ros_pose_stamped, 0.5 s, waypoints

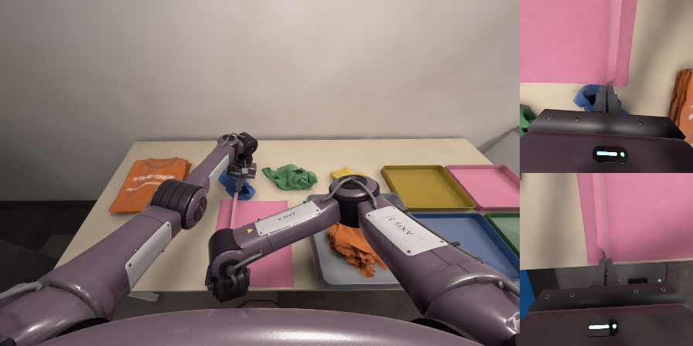R 261 97 117, 25 20 -95, -3 -98 -22, 2. L 590 84 115, -26 20 -94, 3 98 20, 2. Base. Head 0 50. Camera 132 -11 762, 64 1 -77, 0 -100 -1
right_pose: {position: {x: 0.2613, y: 0.0966, z: 0.1165}, orientation: {x: -0.986, y: 0.030, z: -0.126, w: 0.106}}
right_gripper: {position: 0.0020}
left_pose: {position: {x: 0.5896, y: 0.0836, z: 0.1154}, orientation: {x: -0.003, y: -0.986, z: -0.103, w: 0.133}}
left_gripper: {position: 0.0017}
base: {forward: 0.0000, left: 0.0000, turn_left: 0.000}
head: {pan: 0.001, tilt: 0.874}

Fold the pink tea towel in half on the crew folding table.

right_pose: {position: {x: 0.2610, y: 0.0968, z: 0.1164}, orientation: {x: -0.986, y: 0.030, z: -0.125, w: 0.105}}
right_gripper: {position: 0.0000}
left_pose: {position: {x: 0.5894, y: 0.0837, z: 0.1155}, orientation: {x: -0.001, y: -0.986, z: -0.103, w: 0.131}}
left_gripper: {position: 0.0000}
base: {forward: 0.0000, left: -0.0034, turn_left: 0.000}
